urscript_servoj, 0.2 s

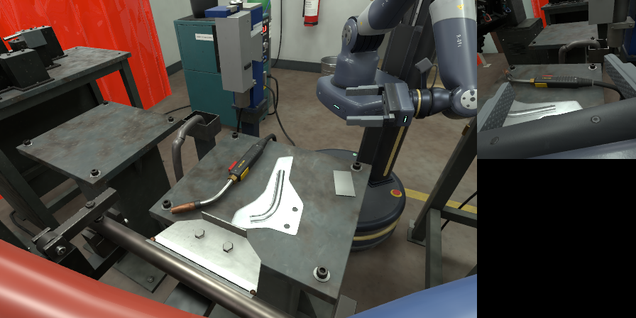R joints -82 53 89 -67 99 -43, 313 333 218, 84 -53 -11, -51 -85 15, 110. Torso joints 408. Camera 712 824 526, -17 -77 -62, -96 27 -7
servoj([-1.4263, 0.9218, 1.5605, -1.1718, 1.7304, -0.7530])
rq_move(0)
set_torso([0.408])

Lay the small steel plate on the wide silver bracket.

servoj([-1.4232, 0.8805, 1.5804, -1.1359, 1.6422, -0.8547])
rq_move(88)
